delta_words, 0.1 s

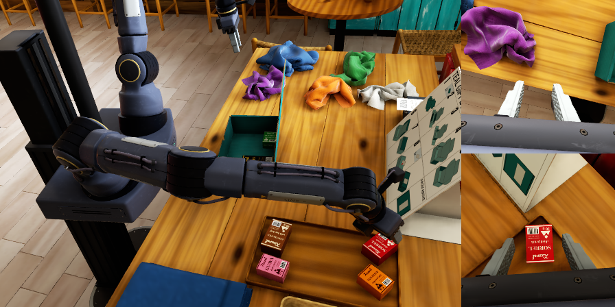R 286 714 573, 42 86 27, 60 -5 -80, 67. L -26 568 1318, 17 98 -2, -13 0 -99, 40. Base. Camera 808, -5 63 78, 100 9 0

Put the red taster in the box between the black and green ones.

R right 1 down 4 tipaway 0 L right 0 tipaway 0 B500500500
